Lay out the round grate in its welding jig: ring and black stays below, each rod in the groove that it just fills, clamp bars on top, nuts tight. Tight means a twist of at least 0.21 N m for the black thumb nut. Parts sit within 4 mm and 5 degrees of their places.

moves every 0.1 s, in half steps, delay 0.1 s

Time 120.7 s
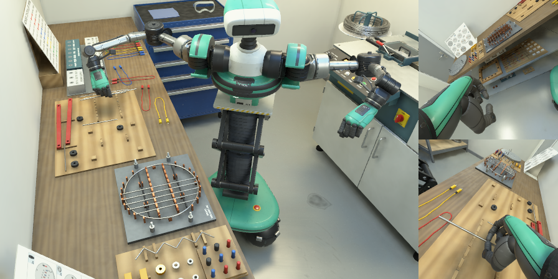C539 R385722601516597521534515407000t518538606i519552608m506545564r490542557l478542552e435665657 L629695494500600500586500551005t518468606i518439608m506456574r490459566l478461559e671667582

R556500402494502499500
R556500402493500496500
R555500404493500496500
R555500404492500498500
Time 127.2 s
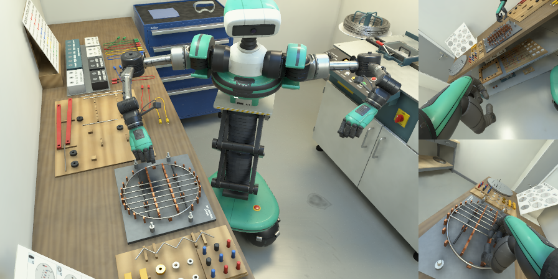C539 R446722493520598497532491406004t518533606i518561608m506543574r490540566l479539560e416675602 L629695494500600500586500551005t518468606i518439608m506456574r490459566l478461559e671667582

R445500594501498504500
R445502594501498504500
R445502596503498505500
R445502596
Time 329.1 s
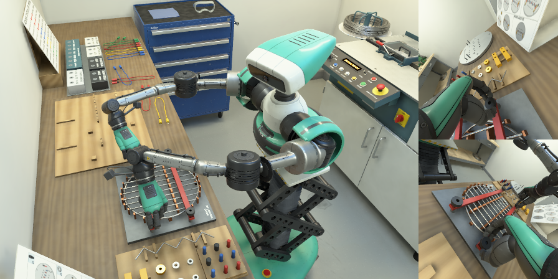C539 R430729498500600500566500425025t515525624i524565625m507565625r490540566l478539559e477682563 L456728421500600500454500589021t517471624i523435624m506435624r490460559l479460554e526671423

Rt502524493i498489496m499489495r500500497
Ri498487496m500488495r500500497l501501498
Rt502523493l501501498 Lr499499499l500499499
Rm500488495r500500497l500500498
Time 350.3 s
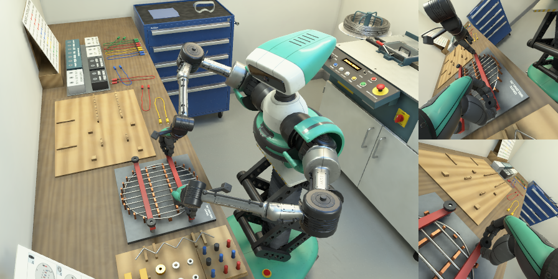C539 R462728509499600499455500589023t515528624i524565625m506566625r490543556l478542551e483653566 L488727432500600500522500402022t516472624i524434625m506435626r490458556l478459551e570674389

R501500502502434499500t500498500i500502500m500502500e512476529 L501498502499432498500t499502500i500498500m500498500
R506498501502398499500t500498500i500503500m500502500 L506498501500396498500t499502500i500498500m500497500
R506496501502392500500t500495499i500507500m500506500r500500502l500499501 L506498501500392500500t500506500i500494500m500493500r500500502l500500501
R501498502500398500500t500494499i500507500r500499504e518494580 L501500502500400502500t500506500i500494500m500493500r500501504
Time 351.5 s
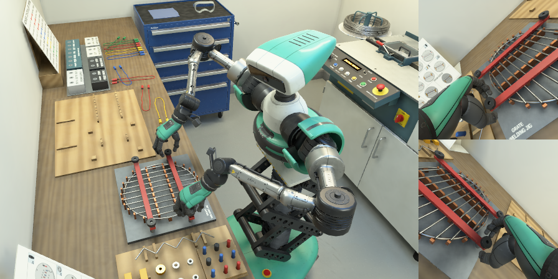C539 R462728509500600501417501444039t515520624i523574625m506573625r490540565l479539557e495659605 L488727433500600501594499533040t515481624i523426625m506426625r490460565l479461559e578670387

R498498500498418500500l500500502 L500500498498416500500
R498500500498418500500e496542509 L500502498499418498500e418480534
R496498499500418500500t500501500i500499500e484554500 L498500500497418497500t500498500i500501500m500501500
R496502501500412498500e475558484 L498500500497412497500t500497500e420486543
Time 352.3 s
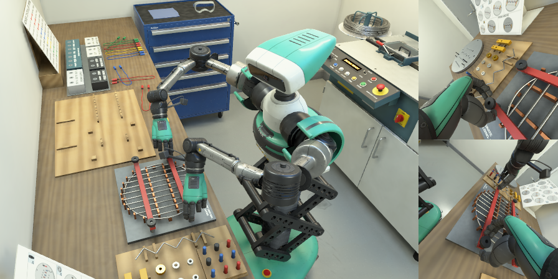C539 R461728509499600501534501406033t515524624i523571625m506572625r490540566l478539559e490673603 L487727432500600501490499600031t515475624i523429625m506429625r490460565l479461559e546659403

R500498498499462498500t500507498i500497499m500498499r500500499l501501499 L500494498498460500500t500493498i500503499m500503499r500500498l500500499
Rt500512497i499496498m500497498r500500497l501500497 Lt502487496i499504498m500504497r500500497l500500497
Lt501485496i499506498m500506498l501500497
R502496499t500506499i500497500m500498500r500500497l501500497 Lt501488497i500504499m500504498r500500497
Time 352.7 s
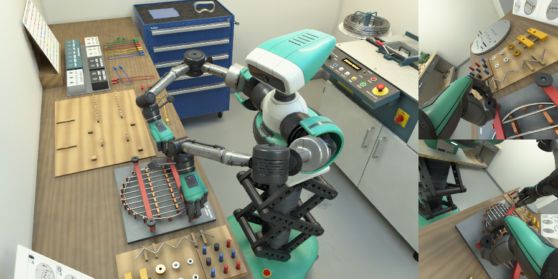C539 R461728509500600499566500425023t515528624i523567625m506567624r490541564l479539558e486674596 L487727432500600500454500589023t515472624i523434625m506433624r490460564l479461558e542653411

Rt501507499i500496500m500498500r500500497l501501497 Lt501487496m500505498r500500497l501499497
R502498499500510500500t501508498i500496499 L502498499500510500500
R502498499500548500500t501510498i499494499m500496499r500500497l500500498 L502498499500550500500t501486496i499505499m500506498r500500497
R502498500500588500500r500500497l500500498 L502498499500588500500r500500497l500500498e541484473
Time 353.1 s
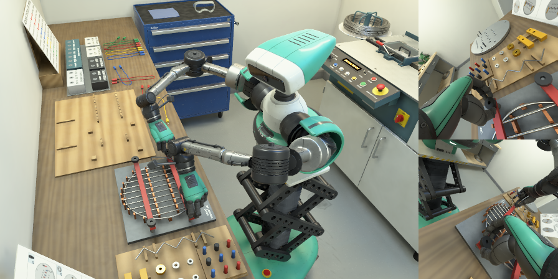C539 R461728509500600500563500423023t515528624i524566625m506567625r490541561l479540555e486674596 L487727433500600500457500590022t516471624i524434624m506434624r490460561l479460555e542653411

R502498500500602500500l500500498 L502498499500604500500t500486497l500500498
R500498498498600500500t502512497i499494498m500495498r500501497l500501498 L502498499498604500500r500499497l500500498e566492456
R500498498498596500500t502513496i499493498m499494498 L500498498498598500500l500499498
R500498498498592500500t502515496i499493498m499494498l500501499 L500500498500592500500
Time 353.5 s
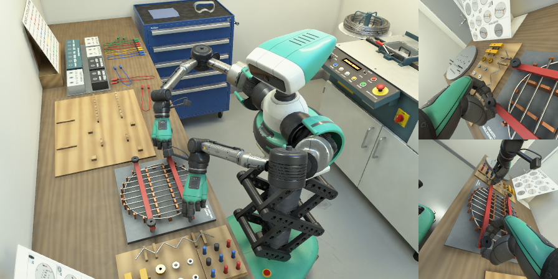C539 R461728509500600501492501400022t515528624i524566625m507566625r490541558l479540552e495672610 L487727433500600500533500595022t516471624i523435625m506434624r490460558l479460552e556651401

R500498498498590500500r499501499l500501499 L500500498500590500500
R500498498500588500500 L500498498500590502500t499486496r499499499l500499499e585544450
R498498500500588500500t503515496i499493498l500501499 L500498498500590502500
R498498500500594500500 L500500498500594500500
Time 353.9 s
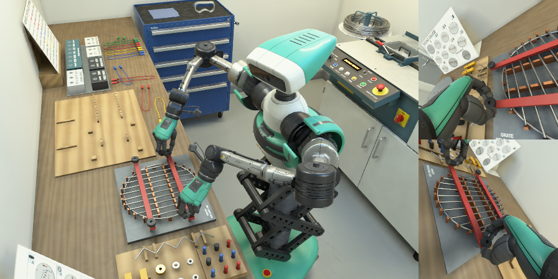C539 R462728509501600500439500421022t514529624i524566625m506566625r490542557l478541551e496671611 L487727433501600500579499562022t516471624i523435625m506434624r490459557l478459551e569656393

R498498500500598500500 L500498498500598500500r500498499
R498498500500596500500 L500498498501596502500e559528485
R498498500502590500500 L499498498501588502500
R498498500502584500500e462476415 L498498500501584502500e514528493
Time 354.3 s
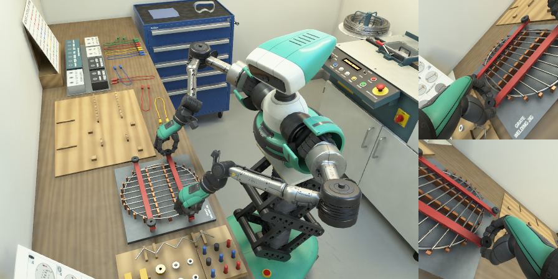C539 R462728509501600499402500478022t515529624i524566625m506566625r490542556l478542551e489667600 L488727433501600500600499497022t515471624i523435625m506434624r490457556l478458551e583664388

R498498501502584499500 L498498500501584502500e500538492
R498498501502586499500e483488451 L498498500501584502500e483542494
R498498501502590499500e479482415 L498498501500590502500e463542500
R498498500505600497500e490456399 L498498501500602500500
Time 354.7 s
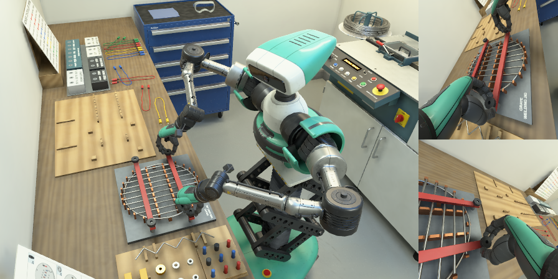C539 R462728509500600498411501546022t515529624i524565625m506566624r490542556l478542551e482663580 L488727432500600499575499434022t515471624i523435625m506434624r490457556l478458551e581673386

R500500500503608497500t501509498i499496499m500497499e505434399 L498498501502610500500t500492498i500503499m500503499
R500498502502612499500t500501500i500499500m500499500e514438411 L498498501502612500500t500499500i500501500m500501500
R500498502502572499500t501499500i500501500m500501500e517452436 L497496503502570500500t500501500i500499500m500499500
R500498502502486499500t501499500i500502500m500502500 L497498503502486500500t500502500i500498500m500498500
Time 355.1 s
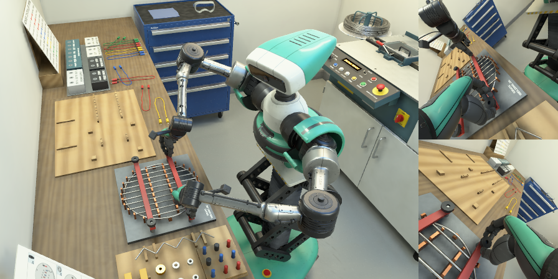C539 R462728508500600499460501592023t515528624i524566625m506566625r490542556l478542551e483653565 L488727432500600499516499401023t516471624i524434625m506433625r490457556l478458551e568675389

R501496502500418500500t501498500i500503500m500503500e513476540 L501498502500420500500i500497500m500497500
R505496503500394500500t500498500i500504500m500503500 L503498503500394500500t499501500i500497500m500497500
R505498503502394500500t499493499i500506500m500506500r500499502l500499501e515488575 L501498502500394500500t499506500i500494500m500495500r500501502l500501501
R500500502502402500500r500499504l501498505 L499498504501402502500i500495500r500502506l501502505
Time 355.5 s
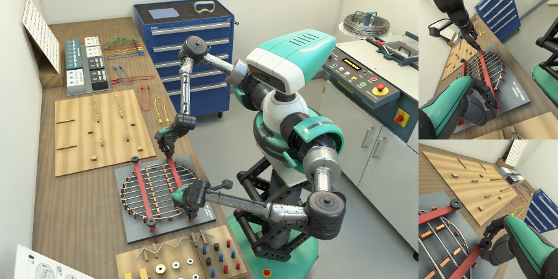C539 R462728509500600500422500563029t516525625i524569625m506569625r490542556l478542551e487647574 L488727432501600500561499420029t516474625i524431625m506430625r490457556l478458551e580674386

R498500500500408500500t499496500l500499504 L499498504500410502500r500502504l500502504
R500500500500410500500r500499506l501498504 L500500502500412500500m500499501r500503504l501501506
R502500500500412500500i500501500l501498503e521540595 L500498500500412500500t500501500r500502504l500501504
R500498500500408502500r500499505l501498503 L500500500498408500500l501501504
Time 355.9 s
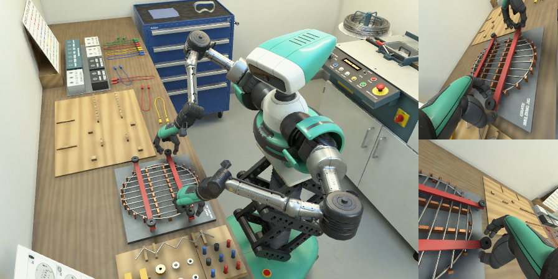C539 R461728509501600500400501508039t515520624i524573625m506574625r490541561l478540555e489649587 L487727432501600500595499468038t515479624i524427625m506427625r490459560l478460555e585673386

R500498502500400500500r500500502l500500502e531566597 L500500502498400500500l500500502
R497498503500398500500r500500502 L498498501498396501500r500500502
R497500503500404500500m501500501l500501501 L498500500498404501500l500500501
R498500501498412501500l500500501 L498500500498412500500r500499501e414476527
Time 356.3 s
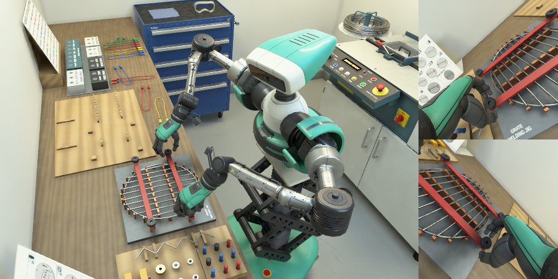C539 R462728509501600501425501433039t515520624i524574625m506574625r490540565l478539558e496663608 L487727433500600501589500546038t515480624i524426625m506427626r490461565l478461559e573670388

R496498499498416501500 L499500498499416498500r500499501
R496500499498418500500e493538504 L500500498499416498500
R498500500500418498500t500503500i500497500m500497500e481554494 L500500500499416498500t500497500i500502501m500503500e423490540
R498502501500408498500t500504499i500499500m500498499 L500500500499408498500i500500501m500502499e421478549
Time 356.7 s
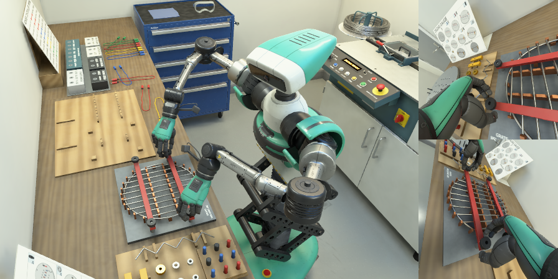C539 R461728508499600501471500404039t515520624i524574625m507574626r490540566l478539559e496667610 L487727432499600501552499586038t515480624i524426625m506427626r490460566l478461560e560667393

R500500502500398498500t500502500i500499500m500497500 L500498500499400498500i500501500m500503500
R500500498500394498500t500506500i500494500m500494500e476510472 L502500500499394496500t500494500i500506500m500505500e434438571
R501498496500398498500t500509500i500489500m500490500e455518430 L502500499499398496500t500495500i500512500m500509500e447414578
R500496498500434498500t500504499i500498500m500498499 L499492498496434499500t500495500m500505500
